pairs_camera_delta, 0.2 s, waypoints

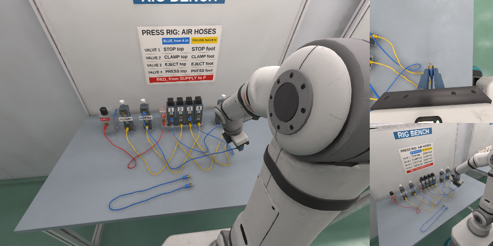R 232 100 653, 41 62 67, 27 62 -74, 12. Base. Head -6 40. Camera 1431, 0 -77 -64

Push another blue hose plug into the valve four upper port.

position x=-16 y=-25 z=+0 rotation rx=+0.0 ry=-6.9 rz=-5.8 grip=-12 | base forward=+0 left=+0 turn_left=+0.0 | head pan=+0.1 tilt=+0.0
